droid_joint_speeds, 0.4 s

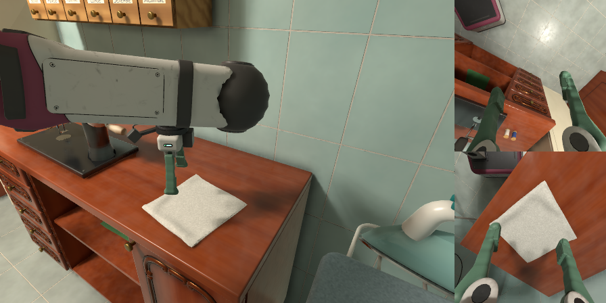R joints -13 83 106 -99 80 -62, 284 -418 115, -1 1 -100, 96 -27 -1, 100. L joints 54 46 54 -144 115 169, 532 382 208, 0 0 -100, 0 100 0, 100. Torso joints 750. Camera -233 -418 465, 85 -20 -49, -23 -97 1

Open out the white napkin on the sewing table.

[0.05, -0.26, -0.37, -0.20, 0.01, 1.09, 0.00, 0.00, 0.00, 0.00, 0.00, 0.00, 0.00, 0.00, 0.000]
